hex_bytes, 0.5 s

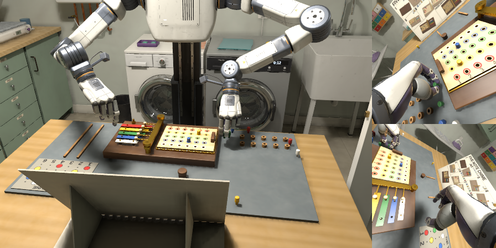R -259 468 895, 1 100 0, 78 0 -63, 30, tips 15 16 124, 15 77 125, 6 44 74, -10 40 66, -22 39 59. L 130 583 998, 0 100 0, 14 0 99, 4, tips 15 -37 124, 24 -54 125, 6 -57 125, -10 -43 56, -22 -42 51. Base. Camera 1490, -1 48 88, 100 2 0

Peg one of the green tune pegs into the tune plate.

800800800800800800B1380080080080080080080080080080080080080080080087C7A75F8800800800FFF800800800800800800800800800800800800800800800800800800
